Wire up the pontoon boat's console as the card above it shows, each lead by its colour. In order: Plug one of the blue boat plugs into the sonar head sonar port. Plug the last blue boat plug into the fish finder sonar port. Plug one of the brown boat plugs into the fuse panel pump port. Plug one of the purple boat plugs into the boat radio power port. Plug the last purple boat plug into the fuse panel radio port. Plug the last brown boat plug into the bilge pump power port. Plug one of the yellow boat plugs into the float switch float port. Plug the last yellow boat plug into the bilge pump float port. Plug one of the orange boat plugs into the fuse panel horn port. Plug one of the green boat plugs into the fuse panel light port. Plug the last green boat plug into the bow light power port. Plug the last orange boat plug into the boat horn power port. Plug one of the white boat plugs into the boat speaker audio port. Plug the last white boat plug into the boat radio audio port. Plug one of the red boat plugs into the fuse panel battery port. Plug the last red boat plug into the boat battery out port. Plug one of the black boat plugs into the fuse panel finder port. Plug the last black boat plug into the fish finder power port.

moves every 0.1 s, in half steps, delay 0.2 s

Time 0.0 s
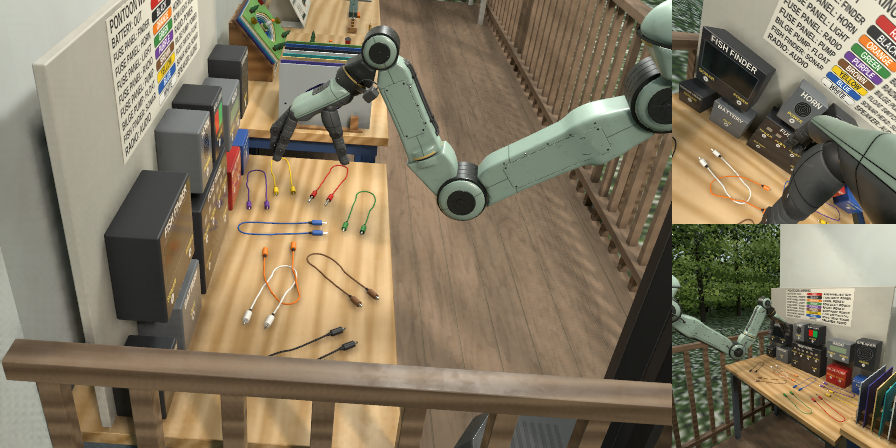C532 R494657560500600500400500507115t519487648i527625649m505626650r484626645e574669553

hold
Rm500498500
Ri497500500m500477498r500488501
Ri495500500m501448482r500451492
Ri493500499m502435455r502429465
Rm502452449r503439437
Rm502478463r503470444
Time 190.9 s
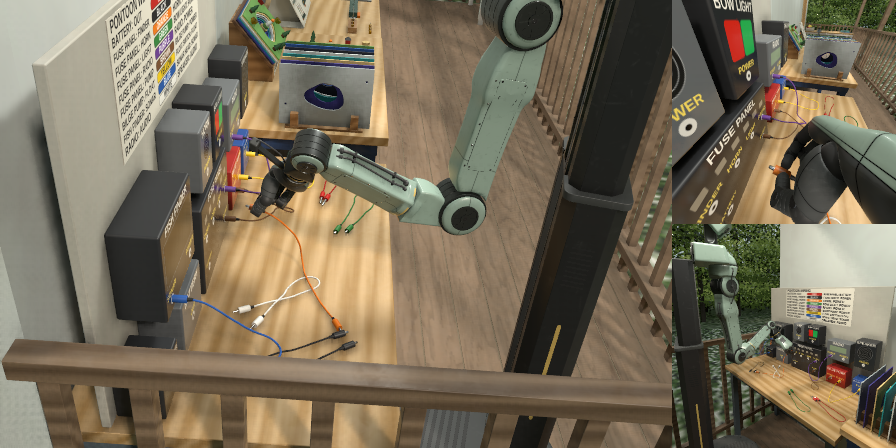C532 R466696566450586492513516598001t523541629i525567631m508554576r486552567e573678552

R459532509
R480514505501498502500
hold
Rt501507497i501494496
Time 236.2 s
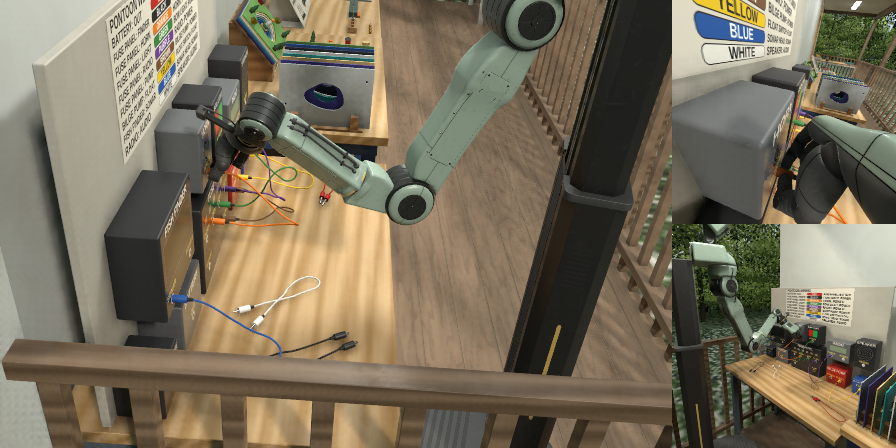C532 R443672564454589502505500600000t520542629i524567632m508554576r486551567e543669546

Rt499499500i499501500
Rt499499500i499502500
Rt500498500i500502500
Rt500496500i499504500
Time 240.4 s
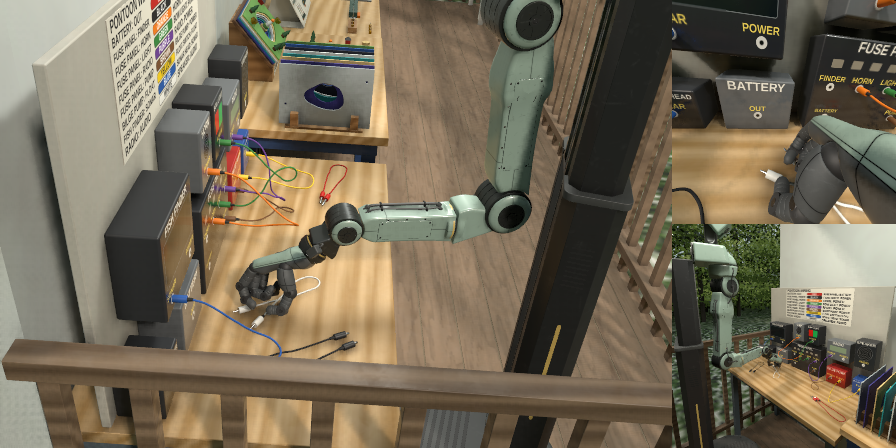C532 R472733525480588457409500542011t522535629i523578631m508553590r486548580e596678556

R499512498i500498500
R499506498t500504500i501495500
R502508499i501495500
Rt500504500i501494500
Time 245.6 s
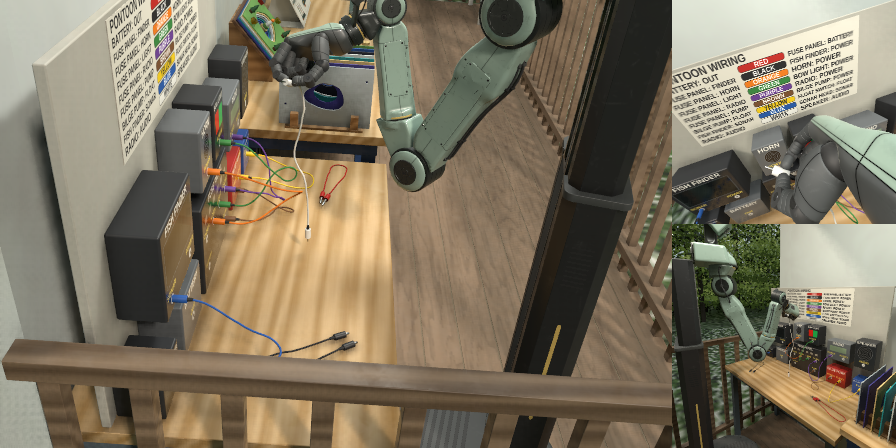C532 R482624575465565432413504549001t522541629i524567632m508554576r486552567e554669582

R513528603539520501500
R495544600524528486500
R479556600508532477500
R472564604498532471500
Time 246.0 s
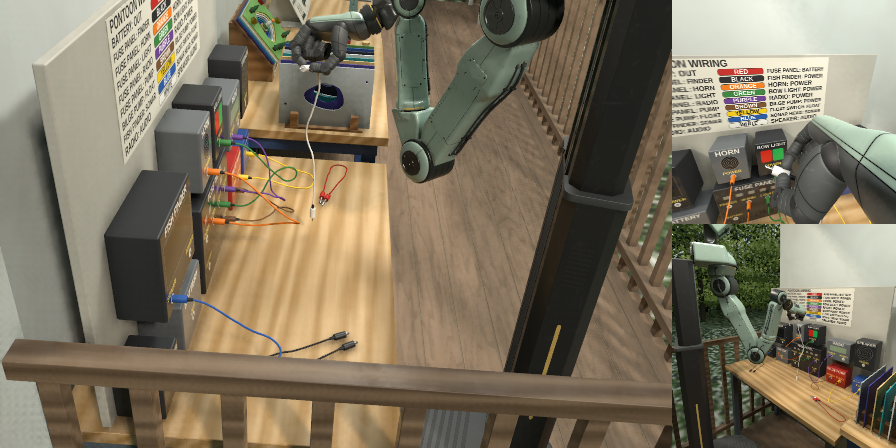C532 R489626600457578456417484553001t522541629i524567632m508554576r486552567e560669588

R474566604493530472500
R477564605492532477500
R480564601494534485500
R479566600497534490500
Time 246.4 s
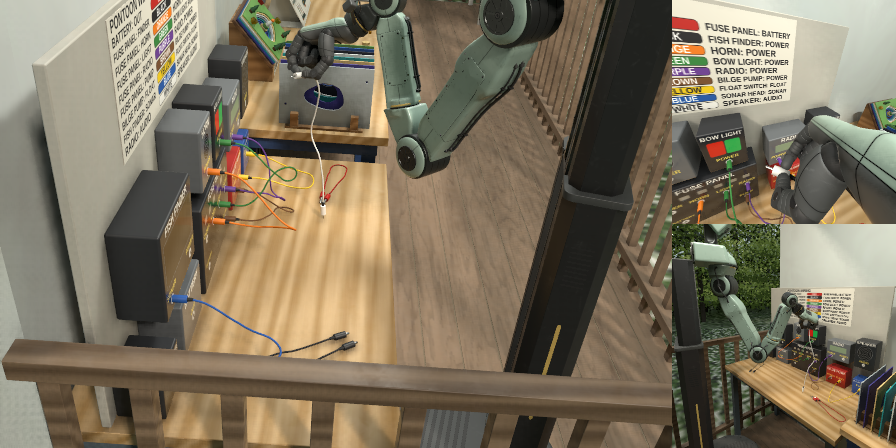C532 R484640623464586464429500570001t522541629i524567632m508554576r486552567e557667591

R477568601499536494500
R476568599499538498500
R476566599499536498500
R477566601499536498500
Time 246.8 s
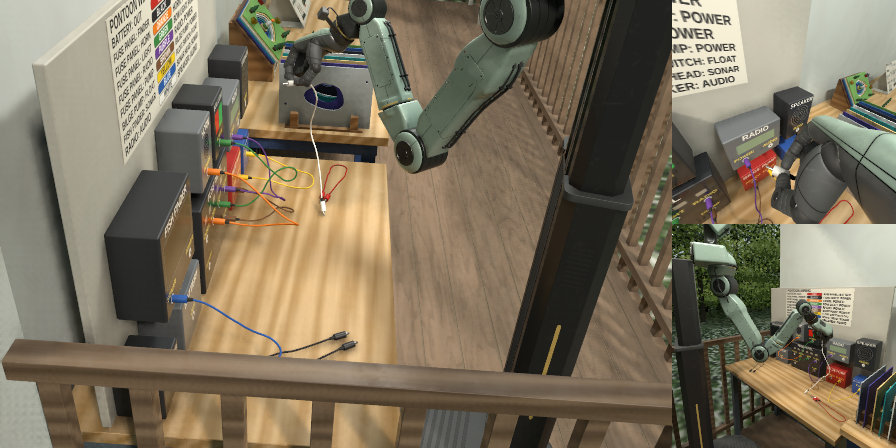C532 R479654646462587467449510585000t522541629i524567632m508554576r486552567e556666594

R477568601499536498500
R474570600499536498500
R469570596499536498500
R463568588500536500500
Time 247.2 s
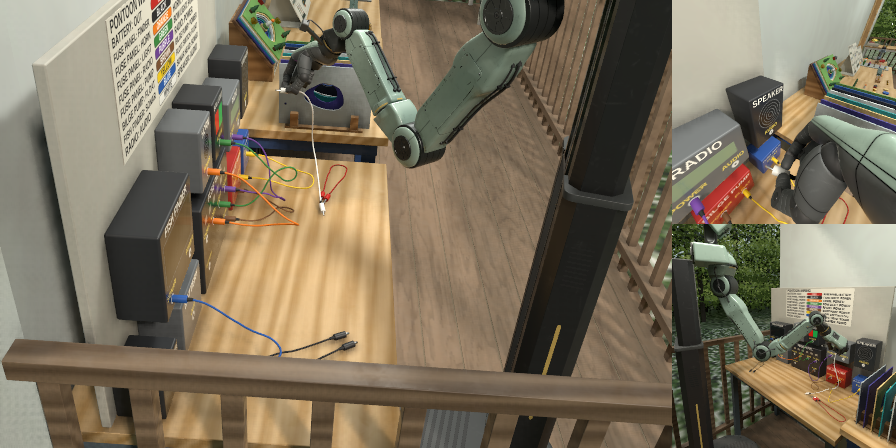C532 R474668669455586475473514595000t522541629i524567632m508554576r486552567e554664597

R456564573502534499500
R453552547502524499500
R454538524502514499500
R469524511503508498500
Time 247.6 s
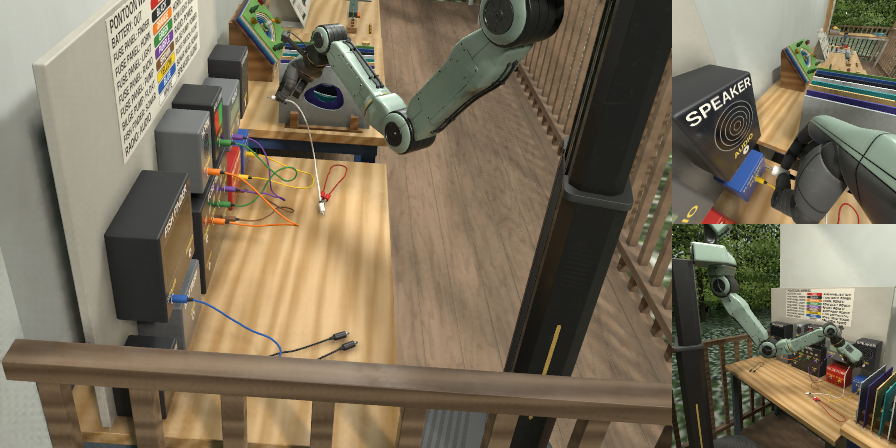C532 R466683690450585484498518598000t522541629i524567632m508554576r486552567e548658603

R485510502
R495504499
R499502498503502501500t501507497i502493496
Rt500505498i501494497
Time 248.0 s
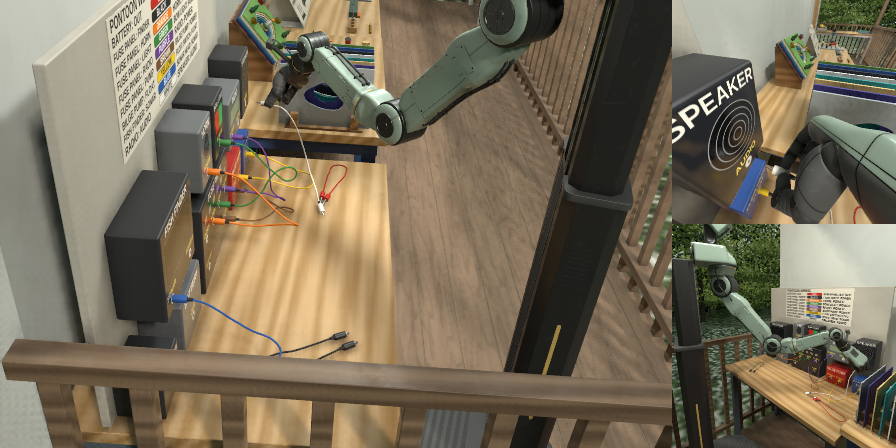C532 R460689694450586487505517598000t522541629i524567632m508554576r486552567e544655605

Rr500499500
Rt501505498m500499501r500499501
hold
R499500498
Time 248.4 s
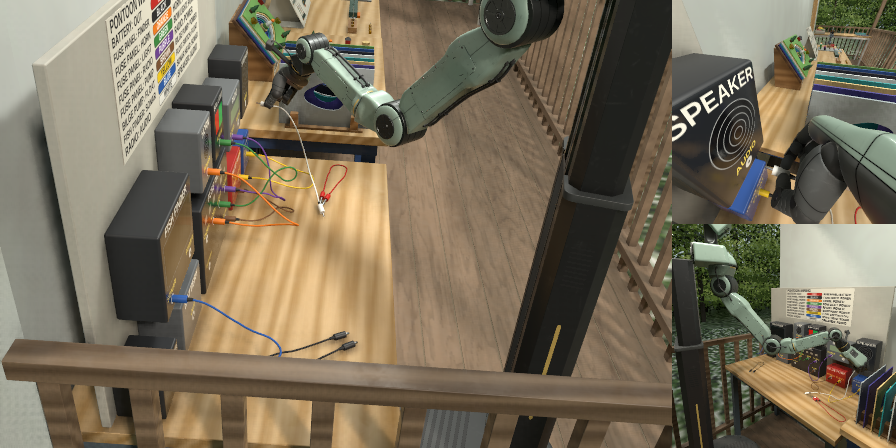C532 R459689694449586489506516599001t522541629i525567632m508554576r486552567e544655604

hold
hold
R489502501499498494500
R480502505499494489500
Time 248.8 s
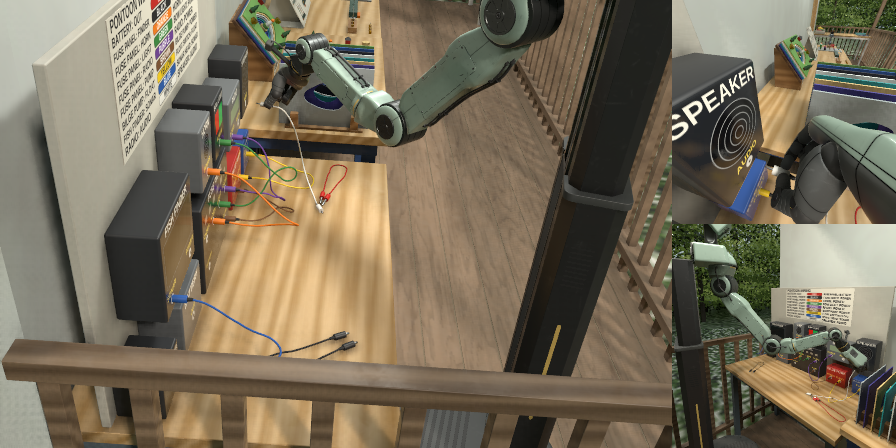C532 R459689693449586489506516599000t522541629i524567632m508553577r486551568e544655604

R476498507498494488500i501494496
R478498506498494488500
R483496503
R488496500
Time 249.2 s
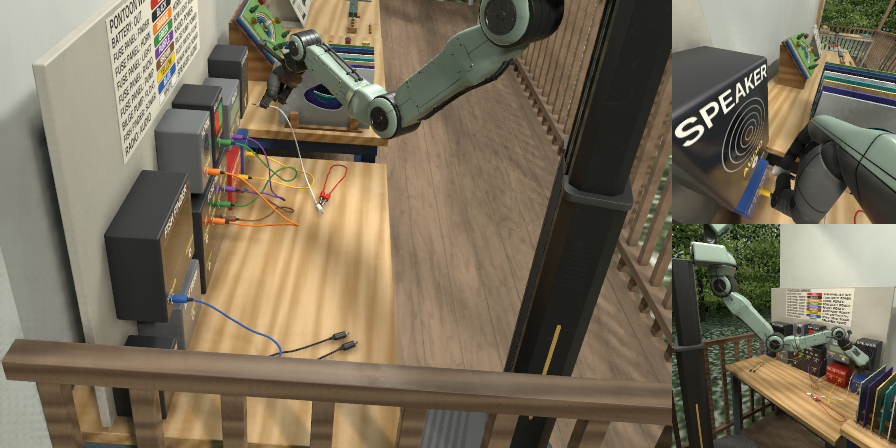C532 R456689694456589486504517598000t522541629i524567632m508553577r486551568e540651607

R493498499
R494498501
R493500499
R491500500
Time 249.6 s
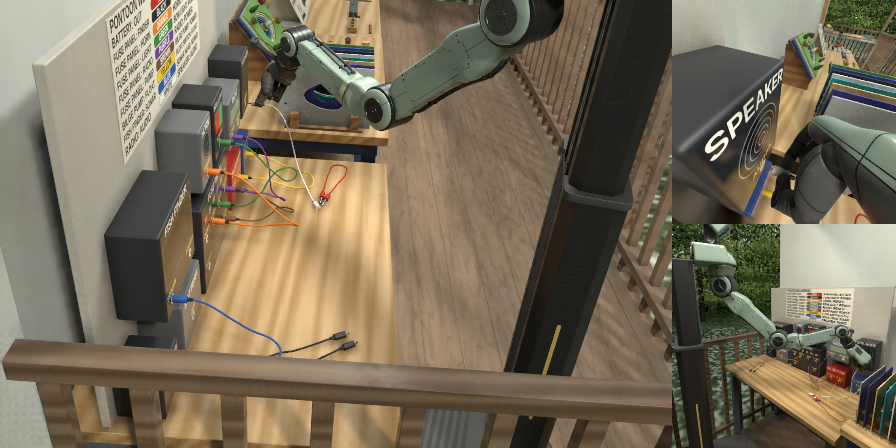C532 R453689694458590485503518598000t522541629i524567632m508553577r486551568e537647609

R490500499
R490500499
R493500499
Ri501493496
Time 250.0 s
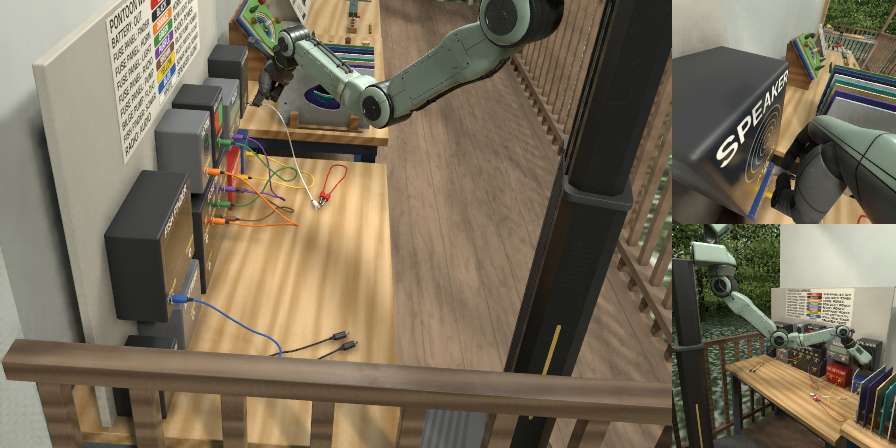C532 R451689695458590485503518598000t522541629i524567632m508553577r486551568e536646609

Rt501507497
Ri502492495m500501499r500500499
Rt502509496i502491495
Ri502490495
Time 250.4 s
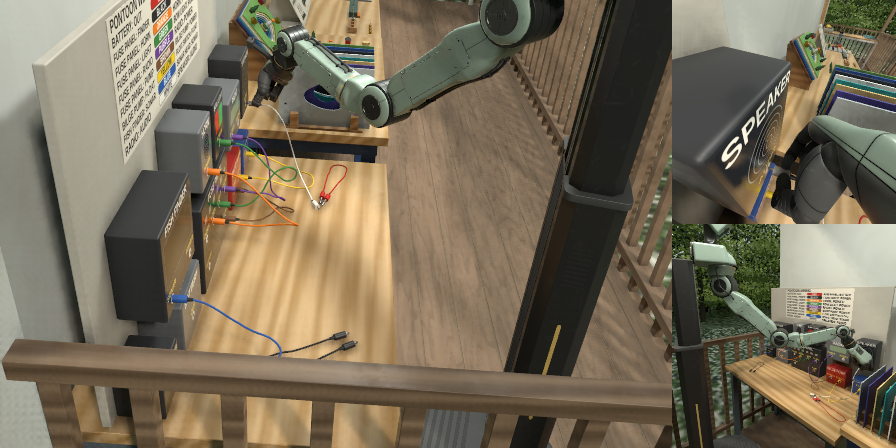C532 R451689695458590485503518598000t522541629i524567632m508553577r486551568e535646610

Rt502512495i502488493
R496498498499504503500t503518490i504482488m500499501r500500501
R496498498501508506500t504521488i505480486
R496498498501508506500i505479486
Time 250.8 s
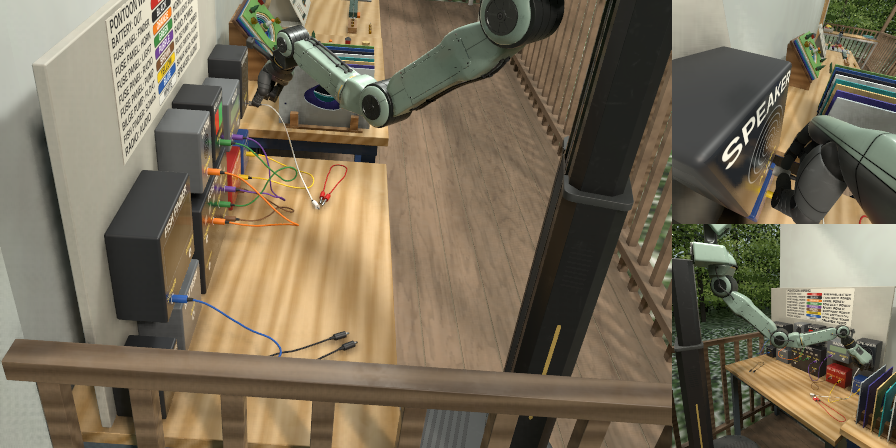C532 R451689695458590485503518598000t522541629i524567632m508554576r486551567e535646609

R496498498500506504500m500500499
R493498499r500501499
R488498500
R486496499
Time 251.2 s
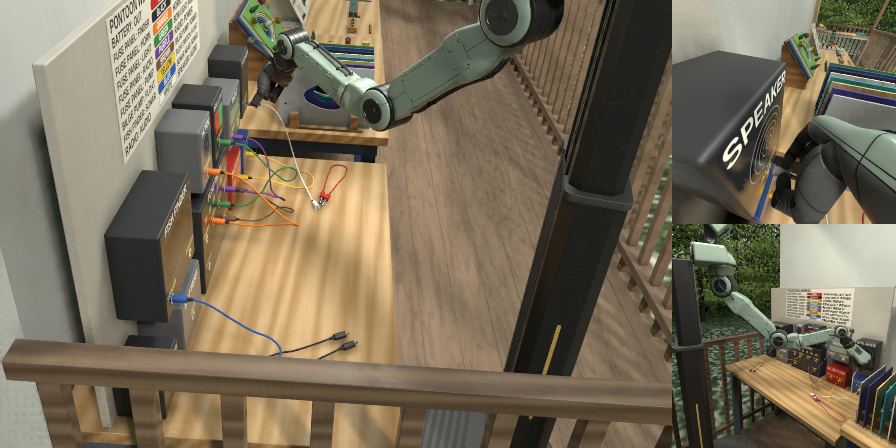C532 R450689694454588488507518598000t522541629i524567632m508553577r486551568e536648608

R482496501
R479496500
R479496500
R481498499
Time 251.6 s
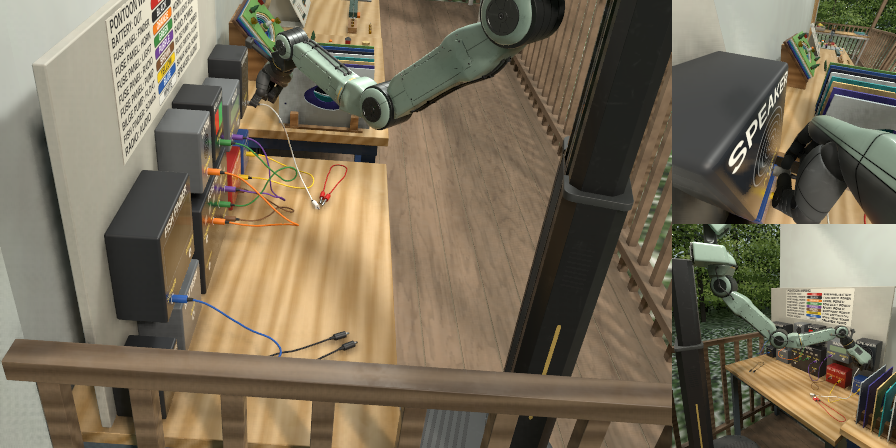C532 R449689695454588488508518598000t521542629i524567632m508554576r486552567e535647609

hold
hold
hold
R493498499
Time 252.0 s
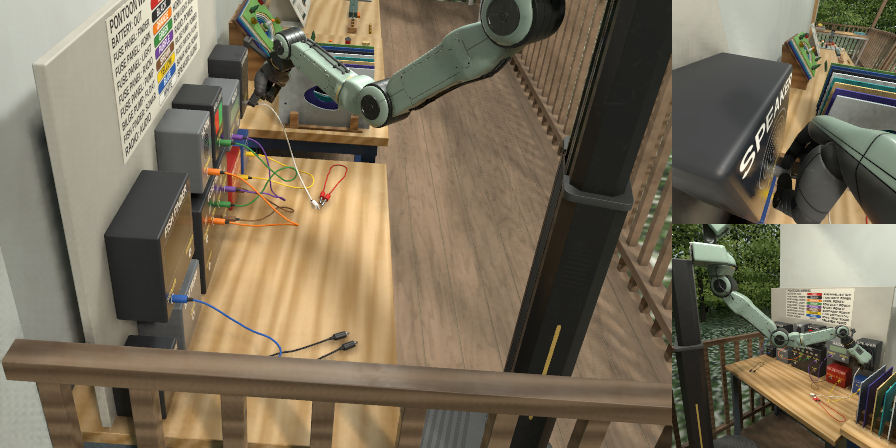C532 R448689695454588488508518598000t520542629i524567632m508554576r486552567e534646609

R497498499t504516492i503483489
R497498499t501506498i501494497
Rt499500500i499500500
Rt499499500i499501500
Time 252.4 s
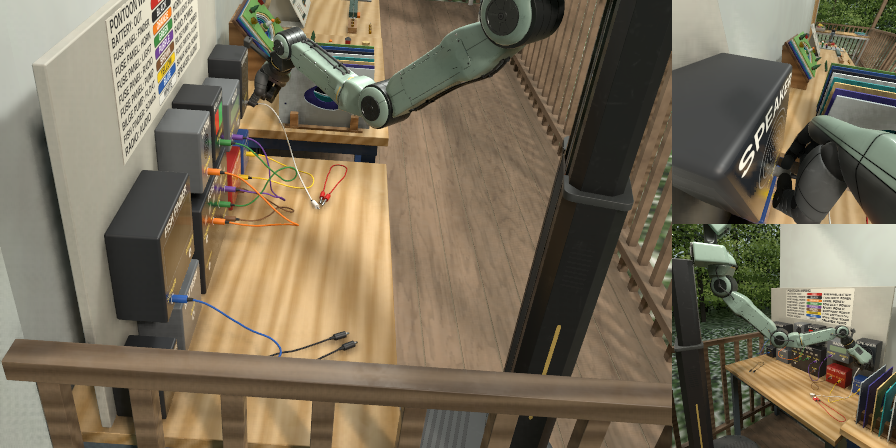C532 R448689695454588488508518598000t521542629i525567632m508554576r486552567e535646608

Rt500498500i500501500
Ri500501500
Rt500496500i499503500
Rt501494500i499509499m500499504r500498503
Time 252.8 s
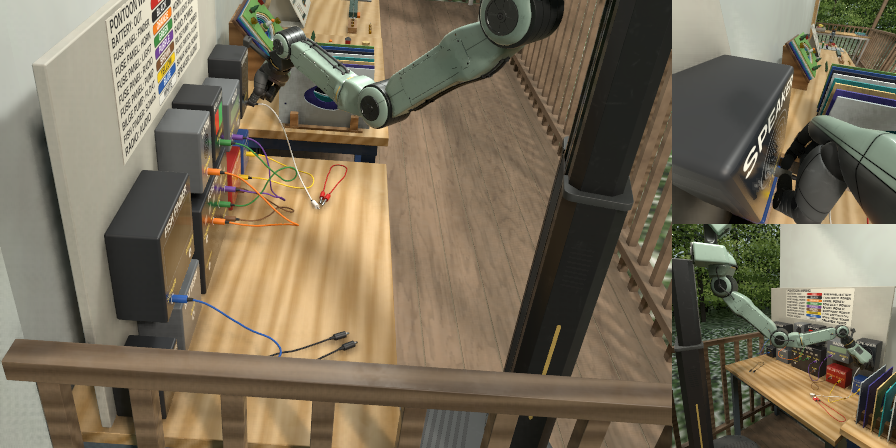C532 R448688694454588488508517598001t520541629i524568633m508554576r486552567e534646609

R502500499t501493500i498512498m500498508r500497507
Ri499507498m500499510r500497508
Rt501499500i500502499r500498508
Rt501502500m499501506r500499506
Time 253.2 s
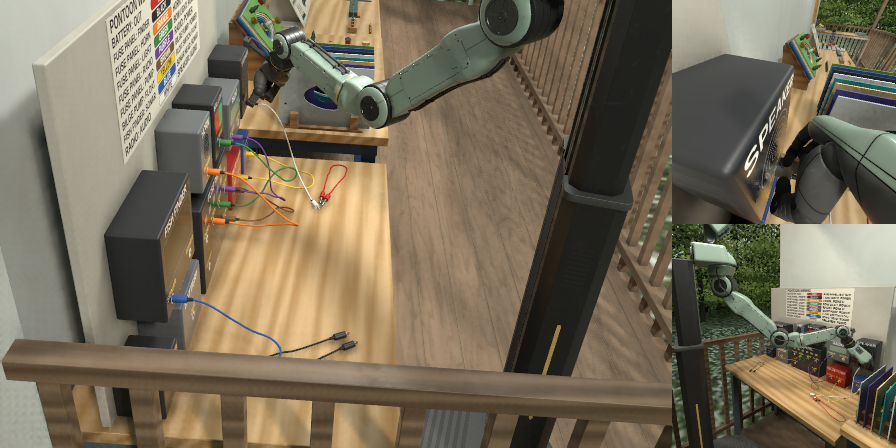C532 R448689694454588488508518598008t521536629i524574632m508553578r486551569e534646608

R504498500i500499500
R524488502
R547480501500498500500m500500501
R562482495500484500500m500500501
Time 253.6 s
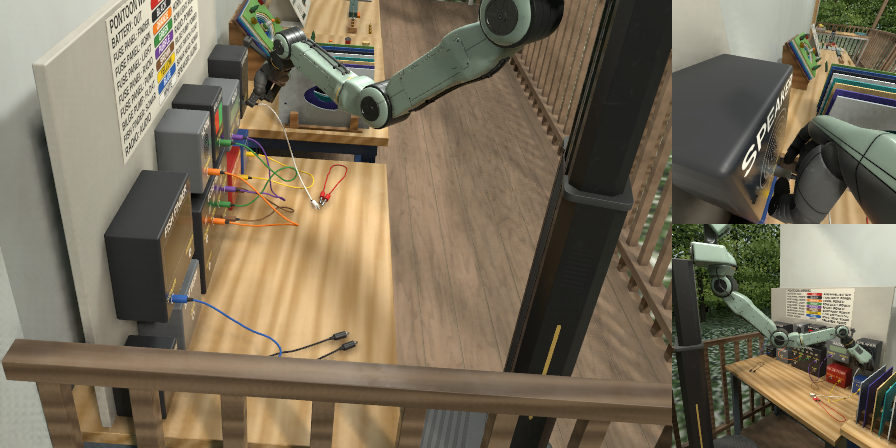C532 R448688694454588488508517598012t522535629i523578631m508552588r486548579e535647608

R565492484503466501500
R561506474504452502500
R555522467504444502500
R547534462504440502500
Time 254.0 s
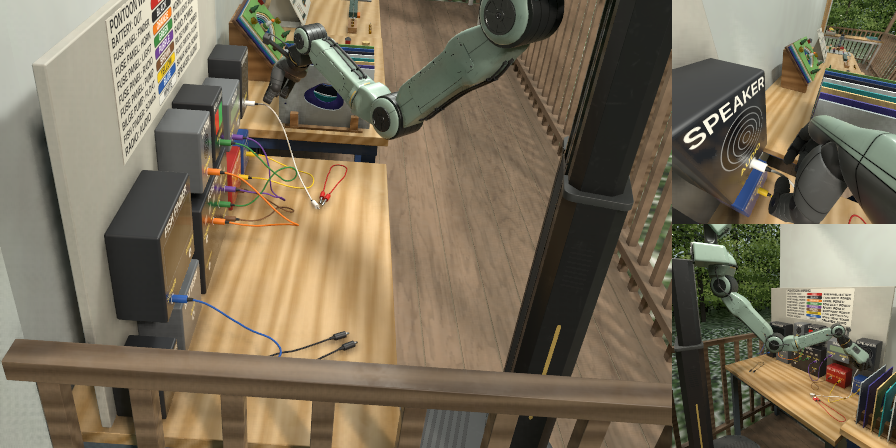C532 R459685694455588485499516599011t522535629i523578631m508552589r486548579e544653607

R541540456502438503500
R537544451502438503500
R535546452503438505500
R532548452501438506500
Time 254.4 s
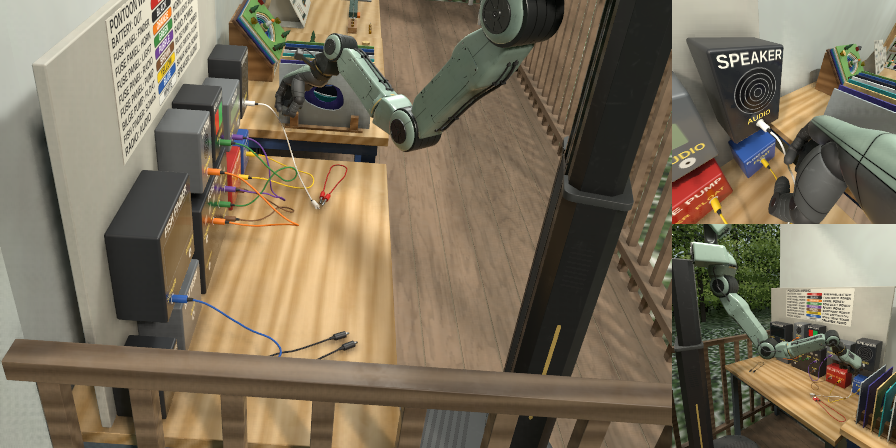C532 R472692684465588469453512587011t522535629i523578631m508552589r486548579e554659605

R531550453500440504500
R531550453500440504500
R531548453499438505500
R531546450499438505500
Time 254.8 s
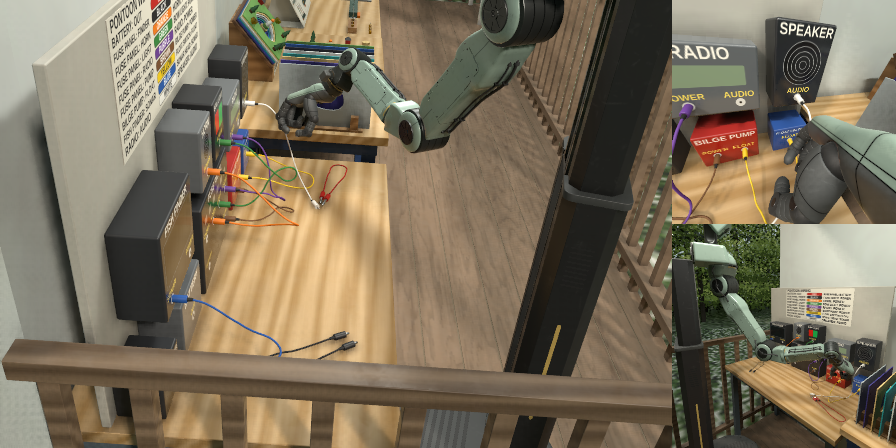C532 R480703672480588458418508557011t522535629i523578631m508552589r486548579e558660607

R531546450499440505500
R531550453499442505500
R527552455499444505500
R518544467498456504500
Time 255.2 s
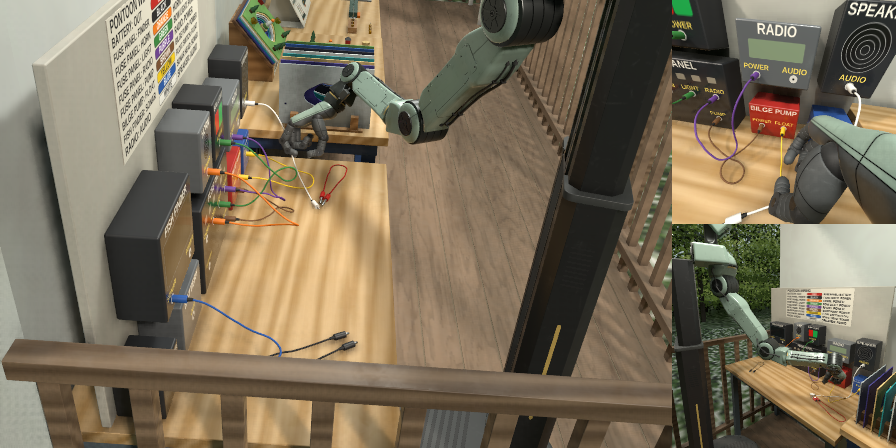C532 R487712662495588453402505519011t522535629i523578631m508552589r486548579e558656612

R511536482498470501500
R507532489498476501500
R506526490499482503500
R503514494501490502500
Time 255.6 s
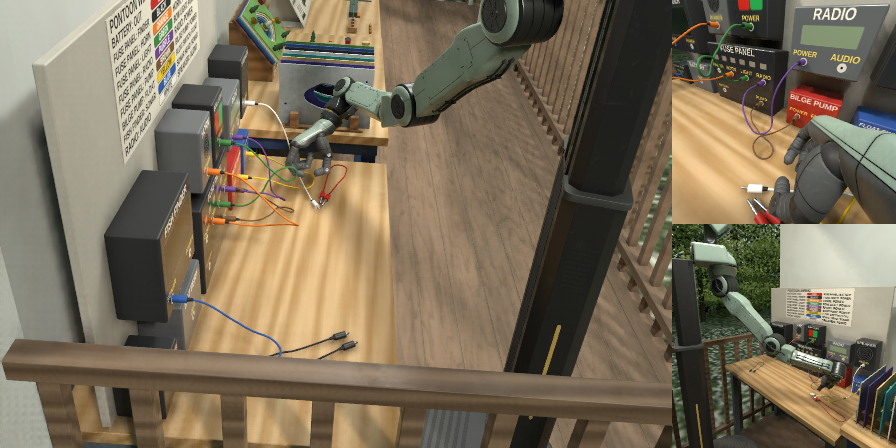C532 R492722654510587452402501482011t522535629i523578631m508552589r486548579e553648619

R501506497502496499500
R500502500500498500500
hold
R500500500
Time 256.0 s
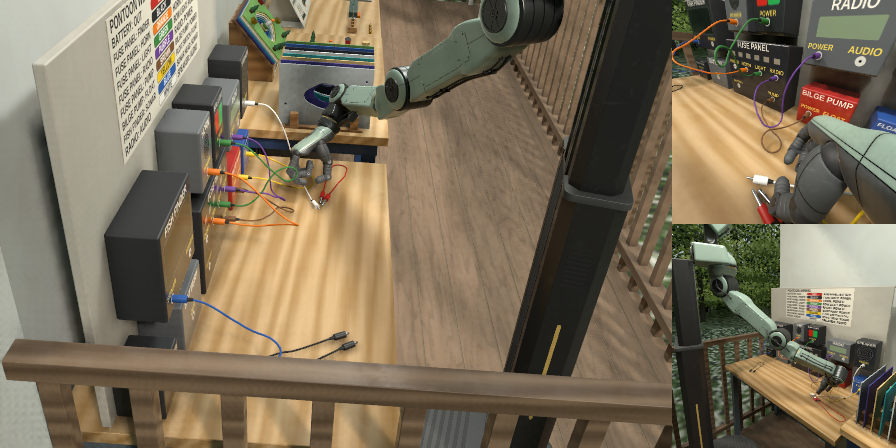C532 R494727652514587453404500471011t522535629i523578631m508552589r486548579e549642624

hold
hold
R494512494502508499500
R490528487502516499500
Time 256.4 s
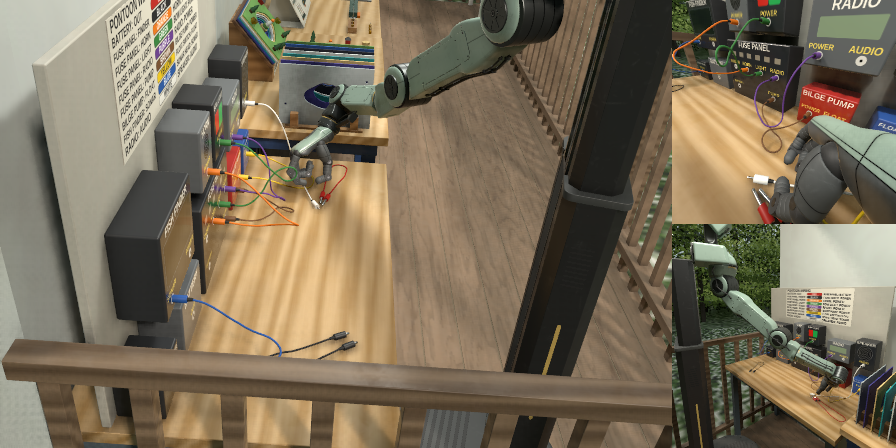C532 R494728652514587453404500470011t522535629i523578631m508552589r486548579e549641625

R492536482500518500500
R493534483500518500500
R497530486
R500526491
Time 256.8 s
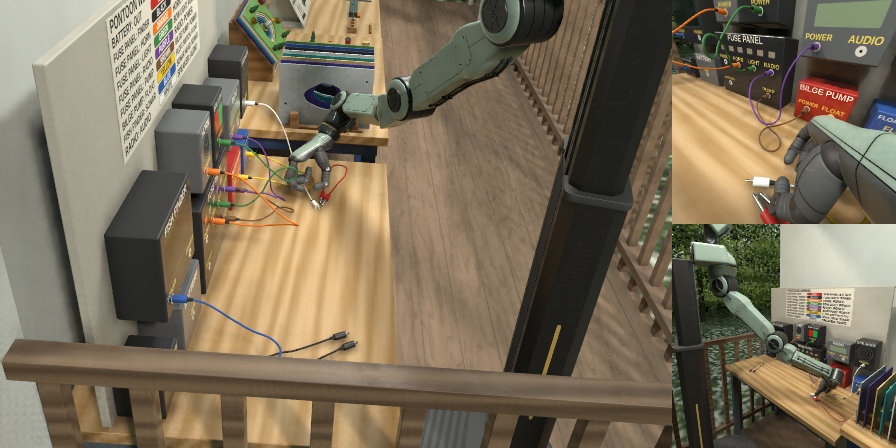C532 R492732650510587452402500479011t522535629i523578631m508552589r486548579e551647619

R501518497
R503512498
R509510495
R512510493
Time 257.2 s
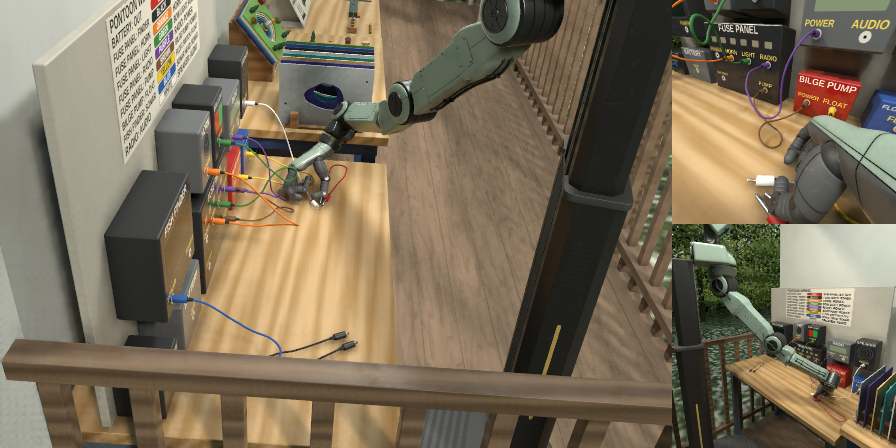C532 R491737648508587452401500484011t524535629i523578631m508552589r486548579e551648619

R517508493t497499501
R517510490
R515510487t496497501
R512512481
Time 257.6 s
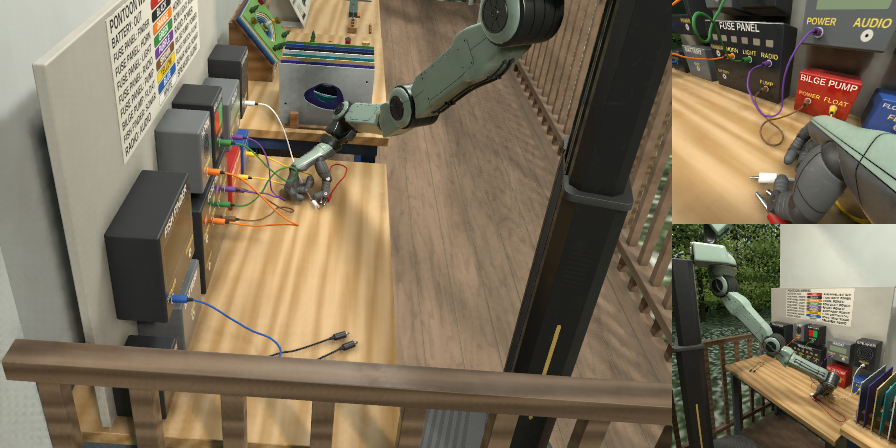C532 R493738648509588453401502484010t524537628i523578631m508552589r486548579e553650617

R513512479t496497501
R512514477t498501501i500498500
R508514482498502504500t500505500i500495500
R505516485t501505500i501495500
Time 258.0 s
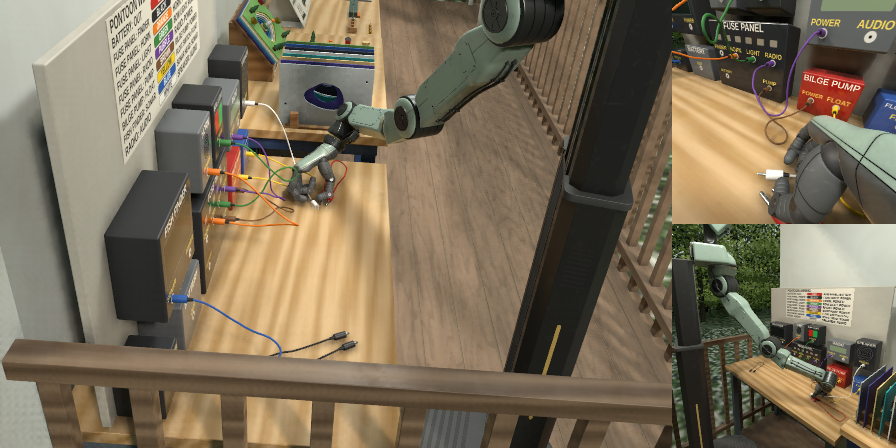C532 R495737646509588453401502484012t522534629i523578631m508552589r486548579e556655612

R503518489i501495500
Rt499503500i501495500
R501512495i500495500
Ri500495500
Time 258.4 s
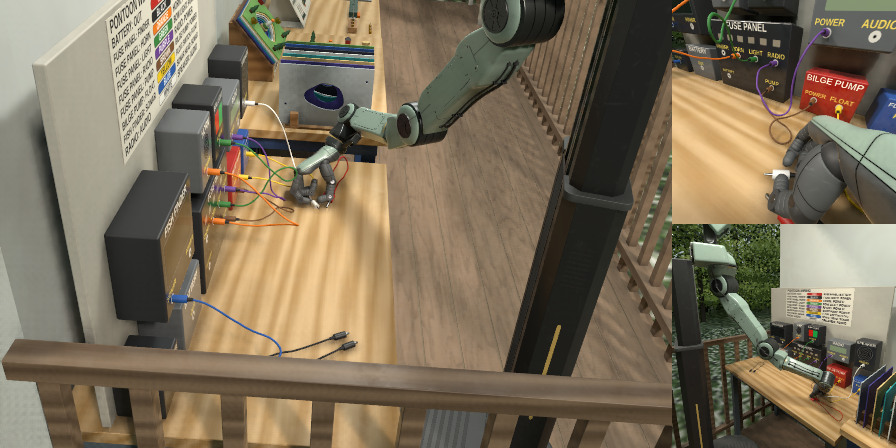C532 R496738644509588453401502485005t524539629i524574631m508552589r486548579e557657610

Rt497497500i500498499
Rt498501499i501496498m500500499r500500499
Rt498504499i501493497m500500496r500500497
Rt498506499i501492497r500500496
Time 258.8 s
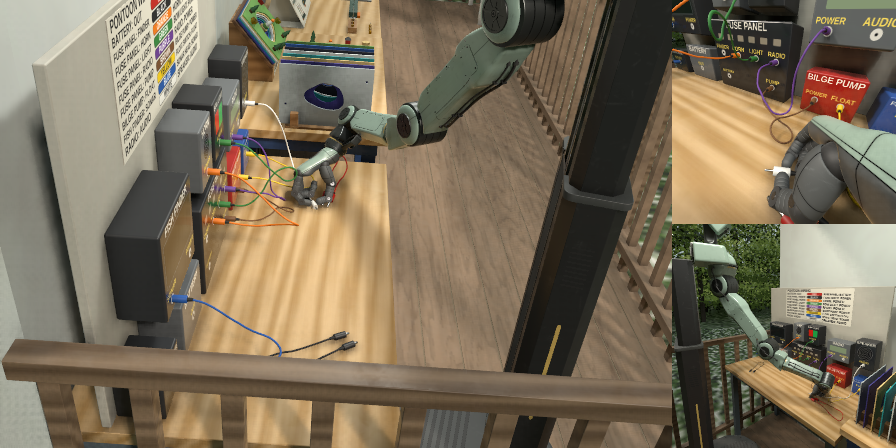C532 R496739643508588453401501485001t525540628i524570631m508552589r486548579e557657610

Rt498505498m500500496
Rt498506498i501493497m500500496r500500497
Rr500500497
Rm500500496r500500497
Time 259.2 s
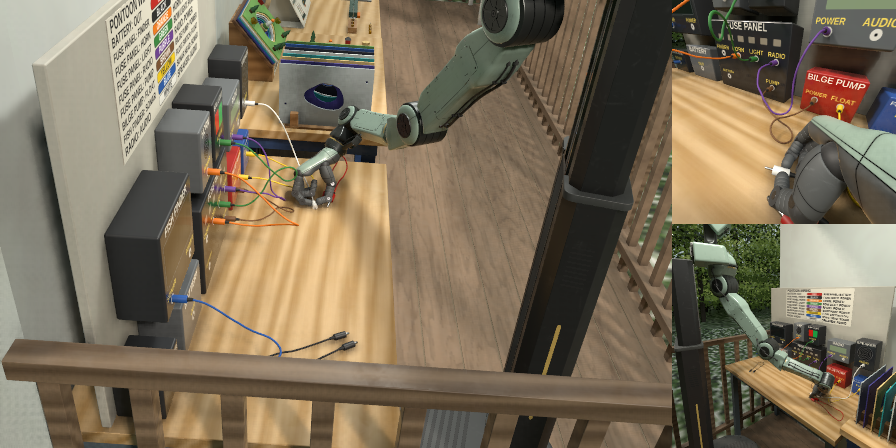C532 R496739643508588453401501485000t525541628i525568631m508552585r486548576e557657610

Rm500500496r500501497
Rr500501497
Rm500500497r500501497
Rm500501497r500501497
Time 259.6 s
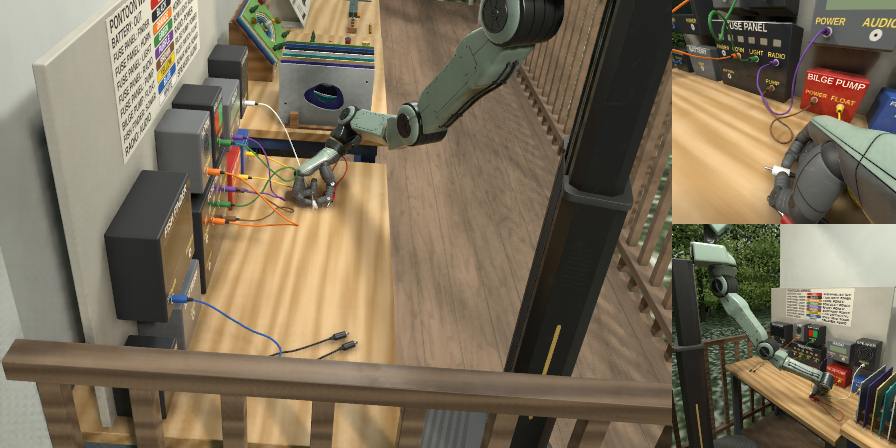C532 R496739643508588453401501485000t525541628i525568631m508553581r487548573e557657610

R503506498t498507497i501492496r500501498
R503492498t499508497i502491496m500501498r500502498
R502478499500502500500
R498466501500514500500t499507497i501492496
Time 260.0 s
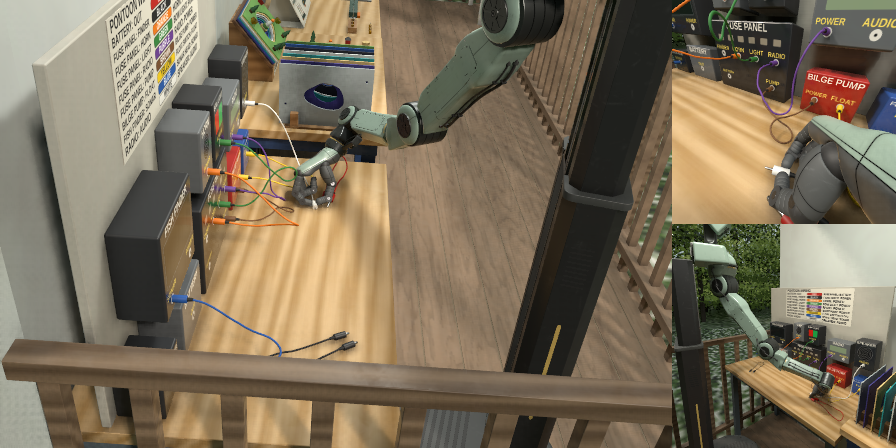C532 R496739643508588453401501485000t525541628i524568631m508553577r486550568e557657610

R497462502499528498500t499505498i501495498
R498460501498534497500t499506497i501494497
R492454507498540497500t500507496i502493496
R483448510498548497500t500508496i501492495
